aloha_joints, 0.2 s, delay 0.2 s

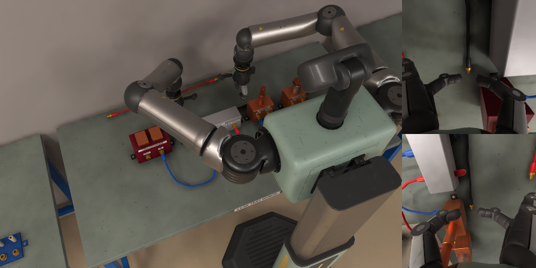R joints 98 6 -112 80 -68 12 169, 553 9 131, 0 3 -100, 100 -5 0, 28, tips 0 -24 129, 23 101 131, 0 22 131, -23 102 129. L joints 99 38 -126 87 -61 7 131, 571 292 68, 1 2 -100, -99 15 0, 23, tips 0 21 129, 23 -101 131, 0 -20 131, -23 -101 130. Torso joints 835. Base. Camera -351 479 1372, 52 -16 -84, -36 -93 -4
[1.720, 0.657, -2.195, 1.516, -1.057, 0.122, 2.278, 0.19, 0.000, 0.021, 0.129, 0.023, -0.101, 0.131, 0.000, -0.020, 0.131, -0.023, -0.101, 0.130, 1.715, 0.096, -1.958, 1.403, -1.195, 0.206, 2.946, 0.22, 0.000, -0.024, 0.129, 0.023, 0.101, 0.131, 0.000, 0.022, 0.131, -0.023, 0.102, 0.129, 0.835, 0.000, 0.000, 0.000]

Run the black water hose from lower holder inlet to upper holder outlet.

[1.711, 0.646, -2.195, 1.504, -1.059, 0.117, 2.287, 0.21, 0.000, 0.023, 0.129, 0.023, -0.103, 0.129, 0.000, -0.022, 0.131, -0.023, -0.104, 0.128, 1.698, 0.093, -1.966, 1.389, -1.184, 0.196, 2.937, 0.22, 0.000, -0.023, 0.129, 0.023, 0.104, 0.128, 0.000, 0.022, 0.131, -0.023, 0.103, 0.129, 0.835, 0.000, 0.000, 0.000]
